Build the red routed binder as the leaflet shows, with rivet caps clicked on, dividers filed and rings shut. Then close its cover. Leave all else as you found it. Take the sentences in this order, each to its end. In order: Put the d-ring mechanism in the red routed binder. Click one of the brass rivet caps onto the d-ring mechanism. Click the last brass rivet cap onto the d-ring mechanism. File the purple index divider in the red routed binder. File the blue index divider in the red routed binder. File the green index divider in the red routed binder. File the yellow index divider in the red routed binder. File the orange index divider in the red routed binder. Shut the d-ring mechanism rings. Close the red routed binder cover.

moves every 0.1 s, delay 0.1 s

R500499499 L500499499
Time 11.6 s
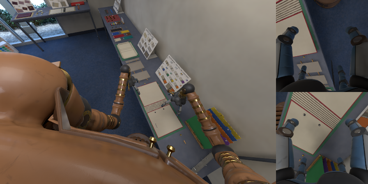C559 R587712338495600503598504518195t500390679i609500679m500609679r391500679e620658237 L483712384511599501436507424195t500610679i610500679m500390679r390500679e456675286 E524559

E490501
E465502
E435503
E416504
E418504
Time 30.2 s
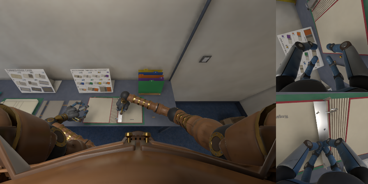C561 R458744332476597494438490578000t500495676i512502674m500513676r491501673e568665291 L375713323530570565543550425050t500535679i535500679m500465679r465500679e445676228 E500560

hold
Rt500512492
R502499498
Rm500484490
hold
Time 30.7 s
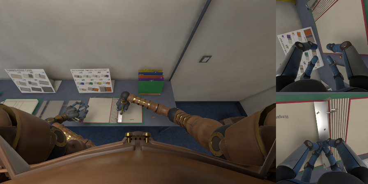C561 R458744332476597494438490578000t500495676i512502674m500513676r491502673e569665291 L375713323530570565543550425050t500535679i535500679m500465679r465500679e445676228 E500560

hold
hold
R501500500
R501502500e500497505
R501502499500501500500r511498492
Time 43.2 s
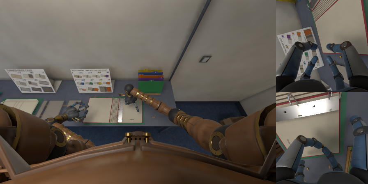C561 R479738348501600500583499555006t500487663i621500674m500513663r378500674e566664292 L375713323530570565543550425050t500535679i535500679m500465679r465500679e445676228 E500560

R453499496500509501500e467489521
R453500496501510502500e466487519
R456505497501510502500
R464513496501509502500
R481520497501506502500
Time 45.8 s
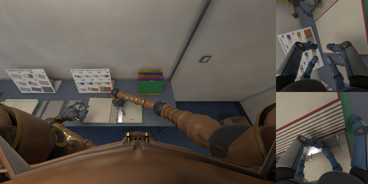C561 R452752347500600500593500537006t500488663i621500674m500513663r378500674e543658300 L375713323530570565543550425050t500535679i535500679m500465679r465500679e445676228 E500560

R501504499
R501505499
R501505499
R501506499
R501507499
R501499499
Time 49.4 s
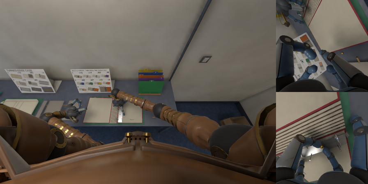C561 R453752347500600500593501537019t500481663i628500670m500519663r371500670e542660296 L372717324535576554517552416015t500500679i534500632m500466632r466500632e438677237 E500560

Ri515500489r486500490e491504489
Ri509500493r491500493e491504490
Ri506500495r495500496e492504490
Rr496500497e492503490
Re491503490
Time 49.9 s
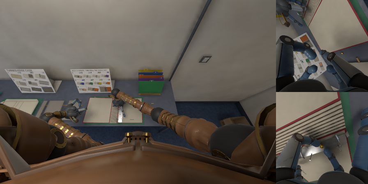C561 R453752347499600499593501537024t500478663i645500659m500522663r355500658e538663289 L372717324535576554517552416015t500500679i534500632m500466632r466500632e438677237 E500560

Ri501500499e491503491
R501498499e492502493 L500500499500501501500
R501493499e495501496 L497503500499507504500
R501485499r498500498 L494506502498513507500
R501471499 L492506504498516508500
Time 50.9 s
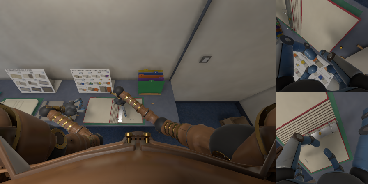C561 R464732344491599509596506529024t500478663i646500658m500522663r356500659e548672268 L366723326537586535472547416015t500500679i534500632m500466632r466500632e430676251 E500560

R550491489508509507500 L493507503498514509500
R551494490507508506500 L493507504498515509500
R551495490507508506500 L493507504497516509500
R551496489507508506500 L492507504497516509500
R552495488506508505500 L493507503497515509500
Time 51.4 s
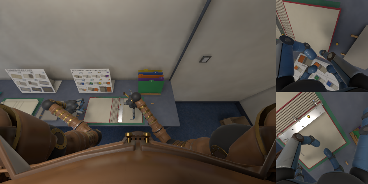C561 R491728339480595525597516515024t500478663i646500658m500522663r356500659e559677234 L361728328531593522441537428015t500500679i534500632m500466632r466500632e427675258 E500560

R553492488506507505500 L494506503498515509500
R553492489506507505500 L494506503498516509500
R553493490506507505500 L494506503498516509500
R553494490506507505500 L493506504498515509500
R553494489505508506500 L493506504498515509500
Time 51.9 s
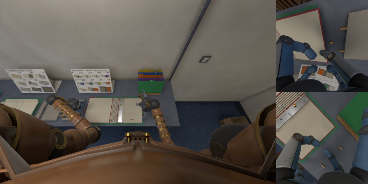C561 R520724335475589538597526505024t500478663i646500658m500522663r356500659e562671207 L356732331520597510417523448015t500500679i534500632m500466632r466500632e425674262 E500560

R552494489505508506500 L494506503498516509500
R552494491505507505500 L495506502498516509500
R551492491505507505500 L495506501498515509500
R550491490505507505500 L496506501498515509500
R551491490506507505500e500490480 L497508501498513508500
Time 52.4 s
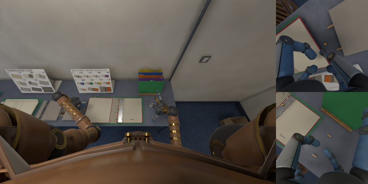C561 R548719330471582549593536494024t500478663i646500658m500522663r356500659e560665191 L352736332506600502403507476015t500500679i534500632m500466632r466500632e426674262 E500560

R552493490506507506500e501492483 L499511500498511506500
R552494489505507506500e500494488 L501516500499507504500
R552493490505507505500e499495492 L501520499
R551493490505507505500 L501515499
R550494491505507505500
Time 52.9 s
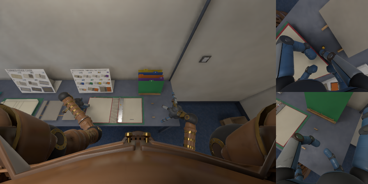C561 R576715325470573561587547487024t500478663i646500658m500522663r356500659e560661185 L351745332501600499401500486015t500500679i534500632m500466632r466500632e426674261 E500560

R535496493504505504500
R514498497
hold
hold
R500499499
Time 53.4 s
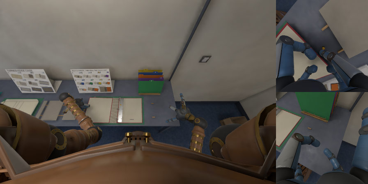C561 R585713324470570565585551485024t500478663i646500658m500522663r356500659e559661185 L351745332500600500401500486015t500500679i534500632m500466632r466500632e427674261 E500560

hold
hold
R500500498 L501498498
hold
hold
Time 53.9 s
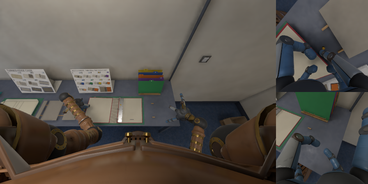C561 R585713323470570565585550485024t500478663i646500658m500522663r356500659e559661185 L351745332500600500401500486015t500500679i534500632m500466632r466500632e427674261 E500560

L503505501
L506511502
L507512501
L506510500
R501500499 L505508499
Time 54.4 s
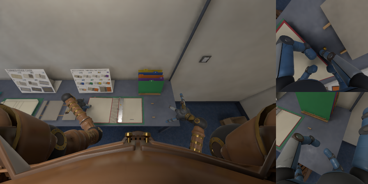C561 R585713323470570565585550485024t500478663i646500658m500522663r356500659e559661185 L354750333500600499401500486015t500500679i534500632m500466632r466500632e427674260 E500560

L503507499
L501504499
L498501499
L495499499
L493499499
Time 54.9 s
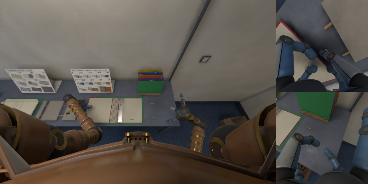C561 R585713323470570565585550485024t500478663i646500658m500522663r356500659e559661185 L353752333500600500401500486015t500500679i534500632m500466632r466500632e427674261 E500560

L492499499
L491499499
L492499499
L493499500
L495495500
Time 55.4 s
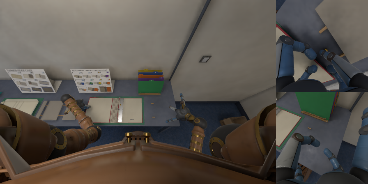C561 R585713323470570565585550485024t500478663i646500658m500522663r356500659e559661185 L348752333500600500401500486015t500500679i534500632m500466632r466500632e425674263 E500560

L498491499
L498485499
L495478499
L491473499
L490473499
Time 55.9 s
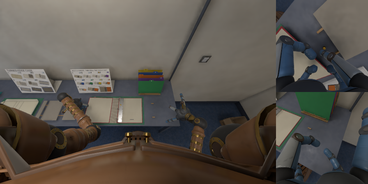C561 R585713323470570565585550485024t500478663i646500658m500522663r356500659e559661185 L345743333500600500401500486015t500500679i534500632m500466632r466500632e424673265 E500560

L493483499
L498494499
hold
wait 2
Li500500501m500500501r499500501
Lt500516506i508500516m500496513r492500516
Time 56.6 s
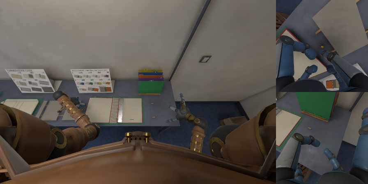C561 R585713323470570565585550485024t500478663i646500658m500522663r356500659e559661185 L343739333500600500401500486015t500500679i534500632m500466632r466500632e423673266 E500560

Lt500552513i540500540m500476537r460500541
Lt500580508i583500538m500445545r417500538
Lt500588495i597500512m500431532r403500512
Lt500559490i575500487r425500488
Lt500533490i538500482m500473500r462500482
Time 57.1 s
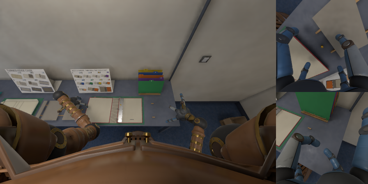C561 R585713323470570565585550485024t500478663i646500658m500522663r356500659e559661185 L343739333500600500401500486179t500598684i632500668m500399680r368500668e423673266 E500560

Lt500512495m500491499
Li505500496m500497499r495500496
Lt500495499m500502500
Lt500493500m500505500
L501500499t500491500m500507500
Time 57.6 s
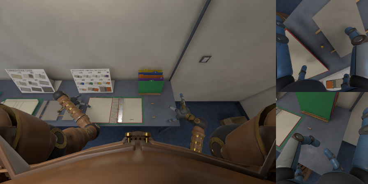C561 R585713323470570565585550485024t500478663i646500658m500522663r356500659e559661185 L344739333500600500401500486191t500604679i644500659m500393679r354500657e423673266 E500560

Lt500491500m500511500
L501501499500501500500t500492500m500511500
Lt500494500m500510500
L501501499t500495499m500510499
Lt500495499m500510499
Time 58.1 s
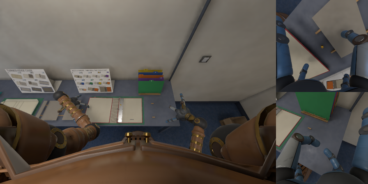C561 R585713323470570565585550485024t500478663i646500658m500522663r356500659e559661185 L344739333500600499401500487165t500593679i644500660m500409679r354500657e423673266 E500560

L501501500500501500500t500494500m500511500
Lt500493500m500512500
L501500499t500492500m500513500
L501500499501501501500t500492500m500512500
L501501500t500492500m500512500
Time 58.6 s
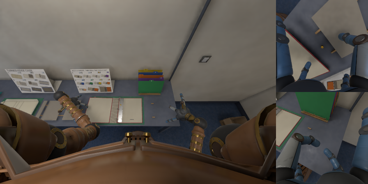C561 R585713323470570565585550485024t500478663i646500658m500522663r356500659e559661185 L344740333500600500401500489136t500582679i644500660m500426679r354500657e423673265 E500560

L501500500500501500500t500492500m500512500
L500500500t500492500m500512500
Lt500492500m500512500
L500500499t500490500m500512500
L501500499t500488500m500512500
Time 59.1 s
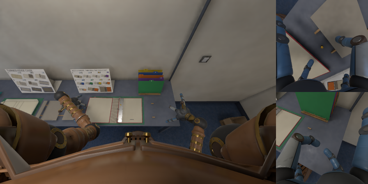C561 R585713323470570565585550485024t500478663i646500658m500522663r356500659e559661185 L344741333500600500401500489106t500569679i644500660m500443679r354500657e423673266 E500560

L501500499500501500500t500488500m500512498
L501500499t500488500m500512493
L501501500t500488500m500511490
Lt500488500m500511487
L501501499500501500500t500488495m500512490
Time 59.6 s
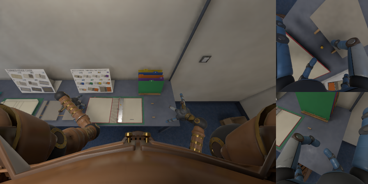C561 R585713323470570565585550485024t500478663i646500658m500522663r356500659e559661185 L344742334500600500400500490069t500550679i644500660m500462669r354500657e423673266 E500560

L501506499t500488490m500512494
L501512500t500489488m500511498
L501514499t500489489m500506499
L501513499t500489493m500506499
L501508499m500504500
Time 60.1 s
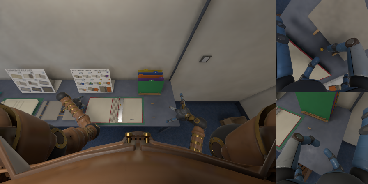C561 R585713323470570565585550485024t500478663i646500658m500522663r356500659e559661185 L344748334500600499400500491037t500531664i644500660m500475663r354500657e422673266 E500560

Lt500495499m500503500
Lt500496500
Lt500496500
Lt500495500
L501500499t500497498i501500499m500504497r501500501
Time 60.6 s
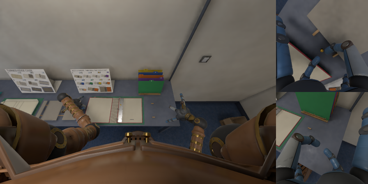C561 R585713323470570565585550485024t500478663i646500658m500522663r356500659e559661185 L344749334500600499400500491026t500524663i644500660m500478663r354500657e422673266 E500560

L500506499t500499499i502500498m500501499r501500500
L500512499t500499500i503500497m500500501
L500512499m500498501r499500499
L501510499r495500496
L501506499r495500496
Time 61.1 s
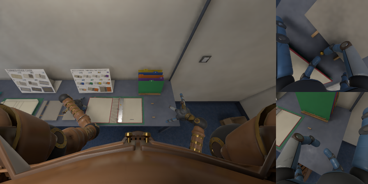C561 R585713323470570565585550485024t500478663i646500658m500522663r356500659e559661185 L344754334500600499400500491021t500522663i643500660m500481661r357500660e422672267 E500560

L501504499m500497502
L502503499
Lm500495503
Lt500498500i503500497m500499503
L502502499t500495500m500502502
Lm500502502
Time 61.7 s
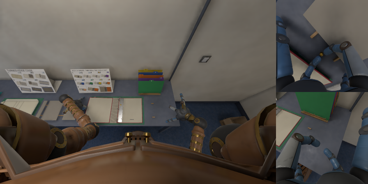C561 R585714324470570565585550485024t500478663i646500658m500522663r356500659e559661185 L343755334501600500400501491017t500519662i643500660m500483661r355500659e421672267 E500560

Lt500496500i503500497m500503501
Lt500496501m500504501
Lt500496501m500504501
Lt500495500m500500501
Lt500495500m500498500
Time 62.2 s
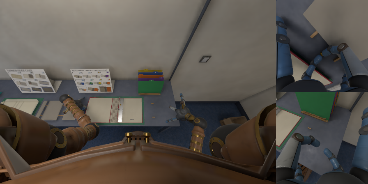C561 R585713323470570565585550485024t500478663i646500658m500522663r356500659e559661185 L343755334500600500400500491006t500513663i642500661m500487663r355500659e422672267 E500560

Lt500499498i503500497m500502498r499500499
Lt500498497i500500499m500507496r502500502
Li496500503r506500505
Li495500504r508500507
Li496500503m500505497r508500506
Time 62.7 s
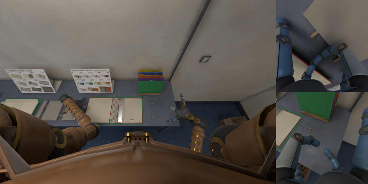C561 R585713323470570565585550485024t500478663i646500658m500522663r356500659e559661185 L344755334500600499400500491006t500512662i635500667m500487662r361500664e422672267 E500560

Li498500501r505500504
hold
Li501500499m500505497r505500503
L501497499r502500501
L501494499
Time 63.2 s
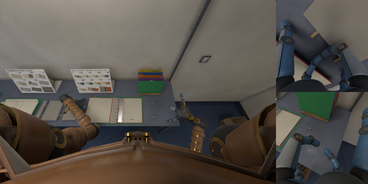C561 R585713323470570565585550485024t500478663i646500658m500522663r356500659e559661185 L344755334500600499400500491006t500513662i629500671m500487663r369500669e422672267 E500560

L501491499i503500498r504500502
L503486499r506500503
L515476497500497500500
L529469495500495500500t500498499r506500503
L541471493500494500500r505500503
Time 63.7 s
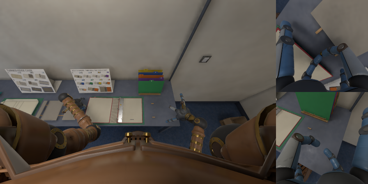C561 R585713323470570565585550485024t500478663i646500658m500522663r356500659e560661184 L350745333500600500401500487006t500513662i630500671m500487663r375500672e427674261 E500560

L549478493499494500500
L551486492499494499500
L551493492500495499500
L552498493500495499500
L553500494500495499500
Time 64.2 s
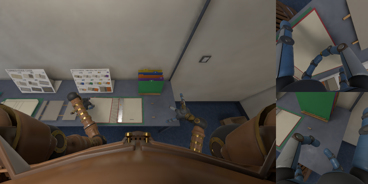C561 R585713323470570565585550485024t500478663i646500658m500522663r356500659e559661185 L378738329499600499403499476005t500513663i630500671m500488662r379500675e438677245 E500560

L553500493501495499500
L553500492501495499500
L553501492500495499500
L553502491500495499500
L553502491500495499500
